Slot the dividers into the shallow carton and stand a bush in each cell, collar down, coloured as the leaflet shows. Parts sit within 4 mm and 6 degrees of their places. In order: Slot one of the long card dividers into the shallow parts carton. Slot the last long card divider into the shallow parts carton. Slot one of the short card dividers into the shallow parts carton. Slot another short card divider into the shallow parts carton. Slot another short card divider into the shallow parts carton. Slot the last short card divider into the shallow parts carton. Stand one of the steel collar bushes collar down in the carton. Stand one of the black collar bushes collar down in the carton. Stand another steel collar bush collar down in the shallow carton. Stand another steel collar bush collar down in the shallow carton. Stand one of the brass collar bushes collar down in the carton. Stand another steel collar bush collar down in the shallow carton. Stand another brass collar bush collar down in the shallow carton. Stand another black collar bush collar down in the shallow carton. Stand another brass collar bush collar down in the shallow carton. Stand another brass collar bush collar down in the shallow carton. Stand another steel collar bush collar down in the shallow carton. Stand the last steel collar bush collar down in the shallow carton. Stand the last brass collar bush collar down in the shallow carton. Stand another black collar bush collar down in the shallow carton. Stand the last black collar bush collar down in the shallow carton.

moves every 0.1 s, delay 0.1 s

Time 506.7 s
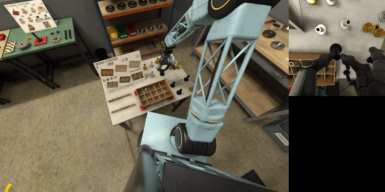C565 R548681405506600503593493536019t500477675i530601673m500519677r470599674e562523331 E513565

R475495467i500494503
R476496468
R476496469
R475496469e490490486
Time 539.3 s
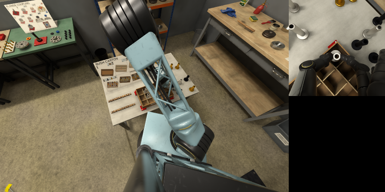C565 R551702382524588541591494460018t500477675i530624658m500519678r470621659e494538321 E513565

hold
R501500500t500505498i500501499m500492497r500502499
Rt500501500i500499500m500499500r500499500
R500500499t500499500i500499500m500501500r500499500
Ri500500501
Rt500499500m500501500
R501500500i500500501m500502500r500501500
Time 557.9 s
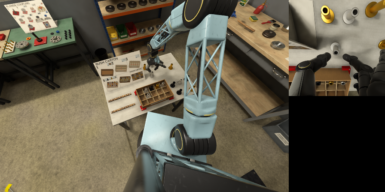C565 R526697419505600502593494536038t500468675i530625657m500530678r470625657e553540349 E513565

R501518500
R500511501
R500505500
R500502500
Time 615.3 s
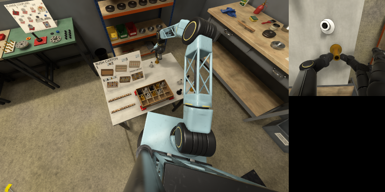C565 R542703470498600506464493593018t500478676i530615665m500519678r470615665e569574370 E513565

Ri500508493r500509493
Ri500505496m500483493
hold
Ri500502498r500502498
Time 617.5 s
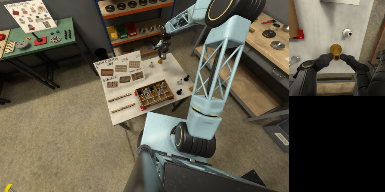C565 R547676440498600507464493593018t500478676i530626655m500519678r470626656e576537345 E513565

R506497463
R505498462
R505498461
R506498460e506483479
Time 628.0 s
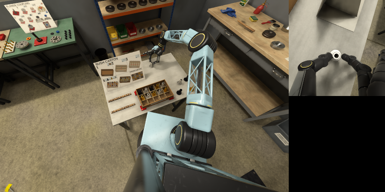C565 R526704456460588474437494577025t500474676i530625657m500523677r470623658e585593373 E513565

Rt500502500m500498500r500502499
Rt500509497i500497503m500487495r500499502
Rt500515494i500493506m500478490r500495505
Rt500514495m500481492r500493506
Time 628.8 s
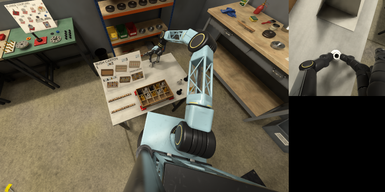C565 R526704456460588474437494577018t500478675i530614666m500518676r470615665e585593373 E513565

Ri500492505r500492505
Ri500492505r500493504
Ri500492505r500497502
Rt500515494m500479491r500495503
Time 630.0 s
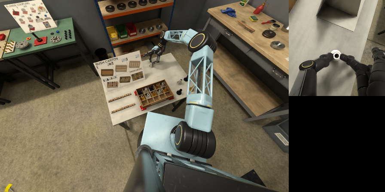C565 R526704456460588475437494577017t500478675i530613667m500518677r470615665e585593373 E513565

Ri500510492r500509492
Ri500508493r500507494
hold
hold
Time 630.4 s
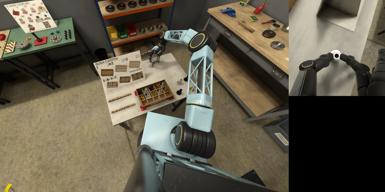C565 R526704456460588475437494577017t500478675i530624657m500518677r470625656e585593373 E513565

R500490498e504495498
R500479498
R501467500
R501461501
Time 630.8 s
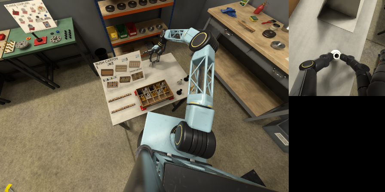C565 R526698455460588475437494577017t500478675i530625656m500518677r470627655e586588372 E513565

R501460498
R502463492
R506473479
R510484468
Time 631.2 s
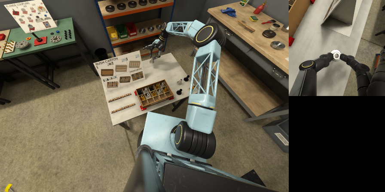C565 R527683453460588475437494577017t500478675i530625656m500518677r470627655e589576367 E513565

R511490464
R510492465
R508493464e518476481
R507494463e517477481
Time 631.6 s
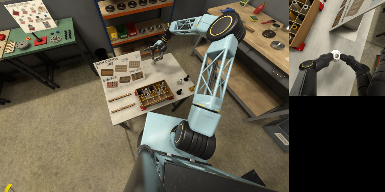C565 R531679438460588475437493577017t500478675i530625656m500518677r470627655e598563358 E513565

R507495463499498500500e514478482
R506496463499497500500e512480483
R505498463499496500500
R504498462500496500500
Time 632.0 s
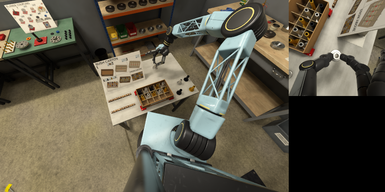C565 R533677422461588474435494576017t500478675i530625656m500518677r470627655e603554350 E513565

R502497461500495500500
R501497460499495500500
R500498461499496500500
R498497460499495500500
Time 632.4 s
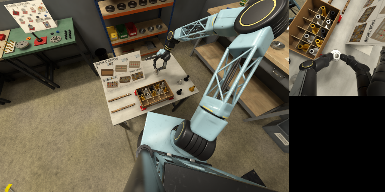C565 R534677405463588472430494571017t500478675i530625656m500518677r470627655e605546342 E513565

R496496459499495500500
R495496460499495500500
R494497461499496500500
R493497462499496500500
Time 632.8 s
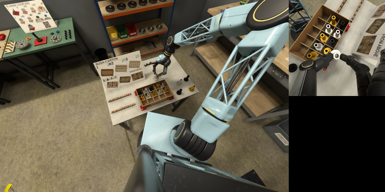C565 R532676387465588469425494566017t500478675i530625656m500518677r470627655e605538335 E513565

R489498463499495500500e499489489
R486499463499495500500
R485500464500495500500
R484501463500495500500
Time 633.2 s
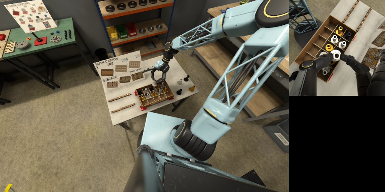C565 R527675371468588466421494561017t500478675i530625656m500518677r470627655e603533331 E513565

R483502464499495500500
R482502467499495500500
R482501468499495501500
R483501467500494501500
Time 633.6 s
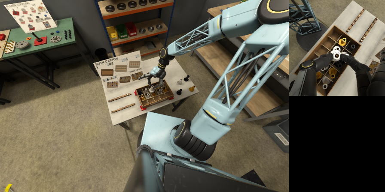C565 R519677356470588464417495555017t500478675i530625656m500518677r470627655e599530330 E513565

R482501467500494500500
R479502468500493500500
R477503469499492500500
R478507472499491500500
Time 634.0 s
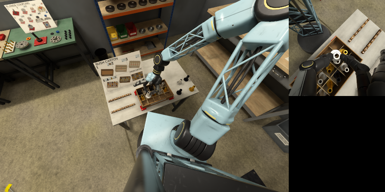C565 R511678342474588461412494546017t500478675i530625656m500518677r470627655e592528331 E513565

R486519481
R494529492500498500500
R501526499
R502516500
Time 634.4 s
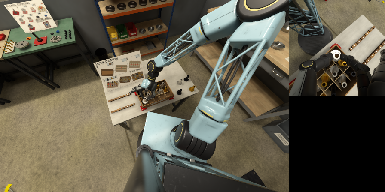C565 R505687335477588459409495540017t500478675i530625656m500518677r470627655e586534339 E513565

R501507500
R501503500
hold
hold
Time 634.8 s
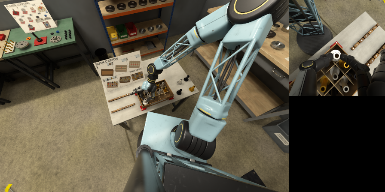C565 R506690335477588459409495540017t500478675i530625656m500518677r470627655e586536341 E513565

hold
R499500498
R498500496
R498501496
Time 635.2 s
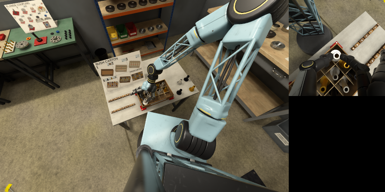C565 R505691335477588459409495540017t500478675i530625656m500518677r470627655e586536341 E513565

R499502498
R500506500
R500509500
R500511499
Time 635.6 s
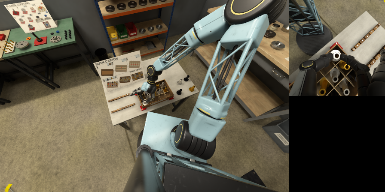C565 R505693334477588459409495540017t500478675i530625656m500518677r470627655e585537343 E513565

R501512499
R501511499
R500508500
R500504500
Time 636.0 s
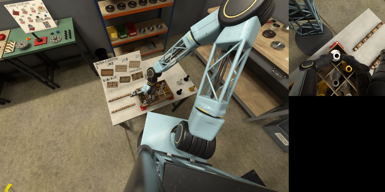C565 R505698334477588459409495540017t500478675i530625656m500518677r470627655e584541347 E513565

R500502500
hold
hold
hold
R499501501
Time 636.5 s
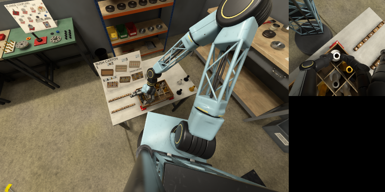C565 R505699334477588459409495540017t500478675i530625656m500518677r470627655e583541347 E513565

R499504502
R499505502
R500504501
R500503501
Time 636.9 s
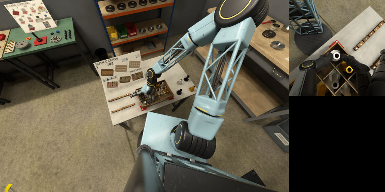C565 R505701334477588459409495540017t500478675i530625656m500518677r470627655e583543349 E513565

R501502501
R501501500
hold
hold
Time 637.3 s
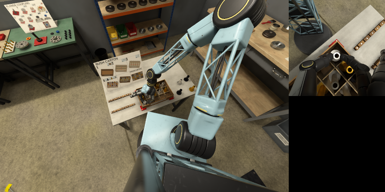C565 R505702335477588459409495540017t500478675i530625656m500518677r470627655e582544349 E513565

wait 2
R500500499
R501500499
R501500499
hold
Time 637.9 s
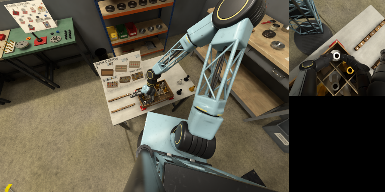C565 R505702334477588459409495540017t500478675i530625656m500518677r470627655e582544349 E513565

hold
hold
R500500500t500507498m500490497
Rt500499500m500499500
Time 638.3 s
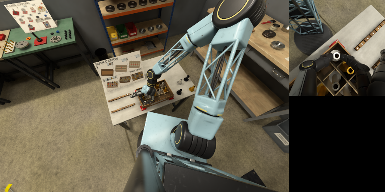C565 R505702334477588459409495540018t500478675i530625656m500518677r470627655e582544349 E513565

Rm500501500
hold
Rt500500499m500501499
Rt500499500
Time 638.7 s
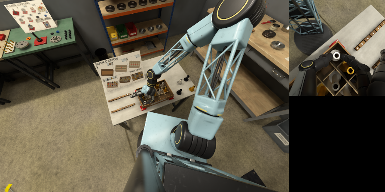C565 R505702334477588459409495540021t500476675i530625656m500520677r470627655e582544349 E513565

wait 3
Rt500500499
hold
Rt500501499
hold
Rt500501500
hold
R500499501t500499500m500502500
hold
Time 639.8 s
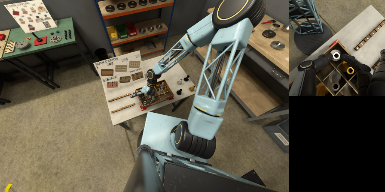C565 R505702334477588459409495540023t500475675i530625656m500521677r470627655e582544349 E513565

R501496502t500498500
R502493502t500499500
R501486502m500502501
R500479501t500499501i500500501m500502501r500499501
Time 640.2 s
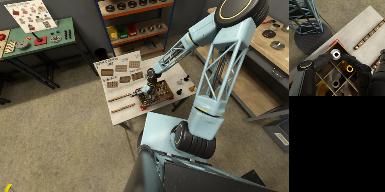C565 R505699335477588459409495540026t500473675i530625656m500522677r470627655e584541347 E513565

R506475505502499500500m500503501e511482481
R518476512505496498500r500498502e511478475
R530481517506495498500i500499501e511478473
R536488520506495498500r500499501e513482476
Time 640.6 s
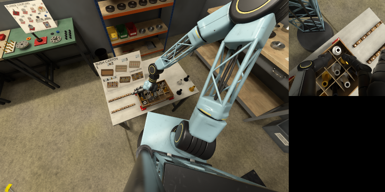C565 R512689340480591464407494536029t500472676i530625656m500525678r470625656e588532337 E513565

R539493522506496498500e514488481
R538496524505496498500
R537497524505496498500
R537497526505497498500
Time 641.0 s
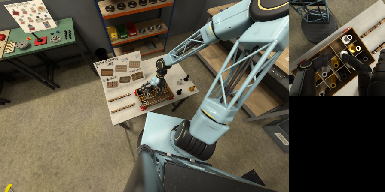C565 R529687350484594470405493530029t500472676i530625657m500525678r470625657e595528329 E513565

R538497526505497498500
R538498525504497498500
R538499525504497498500
R538500526505497498500
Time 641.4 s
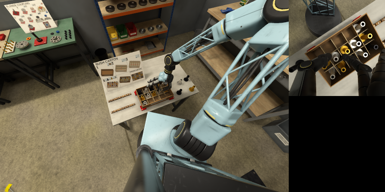C565 R545686361487596475403494525029t500472676i530625657m500525678r470625657e601528325 E513565

R539499526505497498500
R541498526505497498500
R542498526505497499500
R542500524504497499500
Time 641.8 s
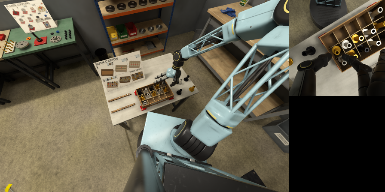C565 R563686372490598482402493520029t500472676i530625657m500525678r470625657e608528322 E513565

R541501523505497498500
R539503525505497498500e517507496
R538504524505497499500
R537504524506497499500
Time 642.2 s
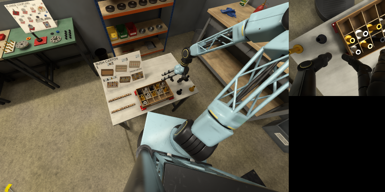C565 R580687382492599488401494515029t500472676i530625657m500525678r470625657e616532320 E513565

R536505523507496499500
R537508522508495499500
R533511519508496499500
R521511513506497499500
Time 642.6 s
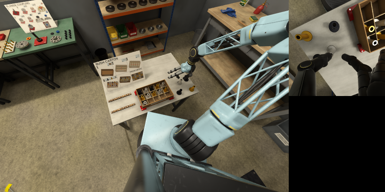C565 R596690392493600497401493509029t500472676i530625657m500525678r470625657e623536318 E513565

R509508507
R503505503502499499500
R501502501
hold
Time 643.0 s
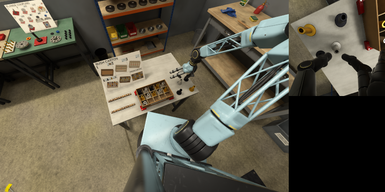C565 R599692394494600500400494506030t500472676i530625657m500525678r470625657e624537319 E513565

R499500500
hold
hold
R499506501t500496500m500504500
R498513501t500495500m500505500
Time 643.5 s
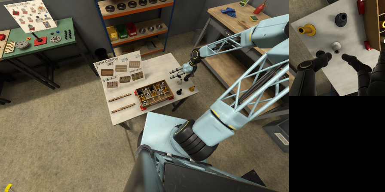C565 R599693394494600500400494506030t500472676i530625657m500525678r470625657e624538320 E513565

R498520501
R499522500
R498517500
R498511500500501500500
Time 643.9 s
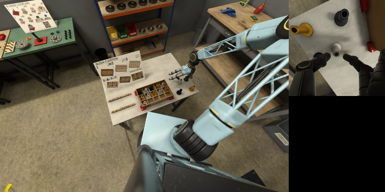C565 R598701394494600500400494506039t500468676i530625657m500530678r470625657e624542325 E513565

R499505500
R500502501
R500501501
hold
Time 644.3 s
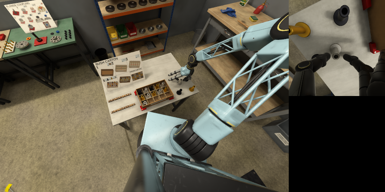C565 R597703395494600500400494507039t500468676i530625657m500530678r470625657e624543327 E513565

hold
hold
R500499499t500504500m500497500
R500498498t500507500m500494500
Rt500510500m500491500
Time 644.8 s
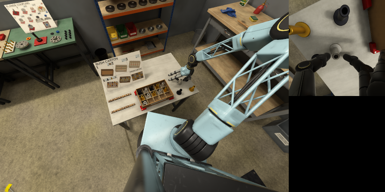C565 R597703394494600500400494507034t500470676i530625657m500528678r470625657e624543326 E513565

Rt500505500m500496500
Rt500505500m500496500
Rt500502499
Rt500507498i500496503m500490497r500497502
R500500500t500513495i500493506m500480492r500494505
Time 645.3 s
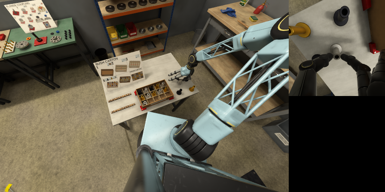C565 R597703394494600500400494507021t500476676i530624657m500521678r470624657e624543326 E513565

Rt500518493i500493506m500475489r500493506
Rt500516493i500492506m500477490r500492506
Rt500517493i500492506m500477490r500492506
Rt500516494i500492506m500477491r500492506
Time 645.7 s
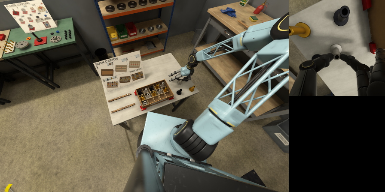C565 R597703394494600500400494507018t500478675i530615665m500519677r470615665e624543326 E513565

Ri500508493r500508494
Rr500510492
Rr500509493
Ri500506495r500506495
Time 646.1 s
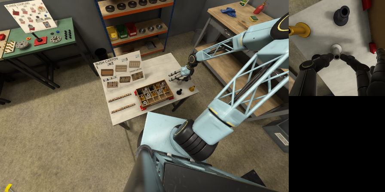C565 R597703394494600500400494507018t500478675i530621659m500519677r470622660e624543326 E513565

Rr500505496
hold
Ri500502499r500503497
hold
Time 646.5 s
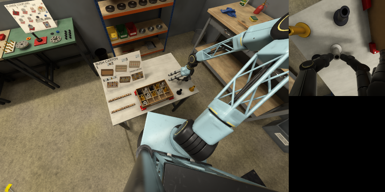C565 R597703394494600500400494507018t500478675i530625657m500519677r470626656e624543326 E513565

hold
hold
R501490500
R501480500
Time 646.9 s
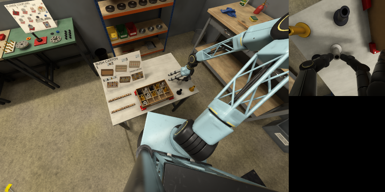C565 R598702394494600500400494507018t500478675i530626656m500519677r470627654e624542325 E513565

R500470500
R500464499
R498462499500499500500e499482478
R494466496500497500500e498484480
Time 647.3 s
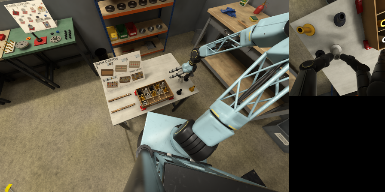C565 R597688394494600501400494506018t500478675i530626656m500519677r470628654e623534317 E513565

R486475490500492500500e495485483
R478482483500488500500e492486486
R474488475499488500500e491486487
R474490473499490501500e489486487
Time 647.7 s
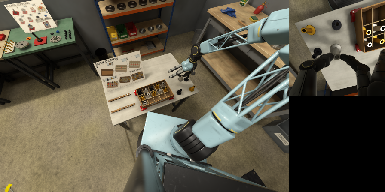C565 R589679387494600500400494492018t500478675i530626656m500519677r470628654e619528310 E513565

R473492472499491501500e488486488
R472493472500491500500e488487489
R471495474500491500500e488489491
R471497475499492501500
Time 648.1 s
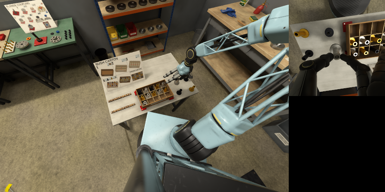C565 R577677375495600499403495478018t500478675i530626656m500519677r470628654e613521306 E513565

R471499476499492501500
R471500475500492500500
R469499475500492500500
R469499475499491501500
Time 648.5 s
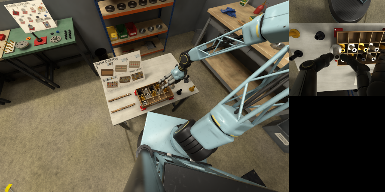C565 R564676365495600499406495467018t500478675i530626656m500519677r470628654e607517304 E513565

R471500474499490501500
R471501474500490500500
R473503476500488500500
R477508480499487501500
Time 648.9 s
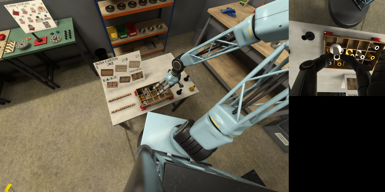C565 R552677354495600498412495452018t500479675i530626656m500519677r470628654e600515304 E513565

R486519487499491501500
R494528492
R497525497
R500516499
